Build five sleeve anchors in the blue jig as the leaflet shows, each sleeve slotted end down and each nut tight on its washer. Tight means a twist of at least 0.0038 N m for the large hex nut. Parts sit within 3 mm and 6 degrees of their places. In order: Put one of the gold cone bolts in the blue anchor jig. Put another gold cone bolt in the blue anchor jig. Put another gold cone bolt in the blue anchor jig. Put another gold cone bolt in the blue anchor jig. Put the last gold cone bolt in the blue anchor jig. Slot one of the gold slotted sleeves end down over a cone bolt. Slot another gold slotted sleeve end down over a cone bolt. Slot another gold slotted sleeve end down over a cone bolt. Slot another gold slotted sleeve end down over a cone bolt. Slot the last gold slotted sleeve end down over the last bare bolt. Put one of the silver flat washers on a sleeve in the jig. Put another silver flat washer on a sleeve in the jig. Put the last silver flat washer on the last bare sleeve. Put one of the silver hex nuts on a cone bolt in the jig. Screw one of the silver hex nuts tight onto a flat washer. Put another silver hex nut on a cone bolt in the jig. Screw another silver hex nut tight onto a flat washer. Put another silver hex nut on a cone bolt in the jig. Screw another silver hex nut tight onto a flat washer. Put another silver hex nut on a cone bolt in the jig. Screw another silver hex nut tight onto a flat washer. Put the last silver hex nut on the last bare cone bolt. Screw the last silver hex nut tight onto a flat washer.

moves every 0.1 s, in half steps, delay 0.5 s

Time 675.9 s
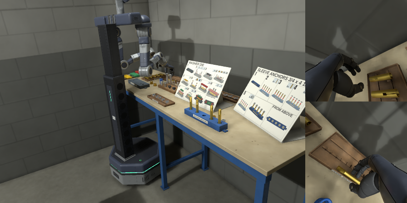C521 R532633764504600495582500558019t514530624i524564625m506564625r490540566l479539560e479596679 L509621830493595530435519426027t515474625i524432626m506433626r490460566l478461559e423597772

L476488510497474478500
L476488510497476478500
L476490510499476478500
L476490510499476478500
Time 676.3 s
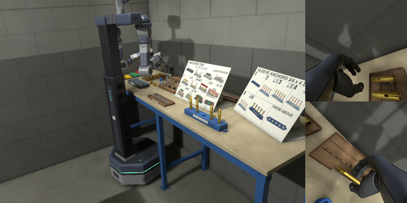C521 R532633764504600495582500558019t514530624i524564625m506564625r490540566l479539560e479596679 L507619831499596529445523420027t515474625i524432626m506433626r490460566l478461559e421597771

L475488508497476478500
L473490508497476478500
L474490510497474478500
L476490510497474478500
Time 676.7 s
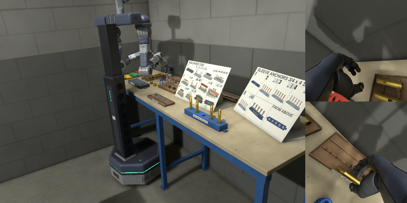C521 R532633764504600495582500558019t514530624i524564625m506564625r490540566l479539560e479596679 L501616834511596527469529409027t515474625i524432626m506433626r490460566l478461559e416597770

L475490508497476478500
L475490508499476478500
L475488508499476478500
L475490508497476478500
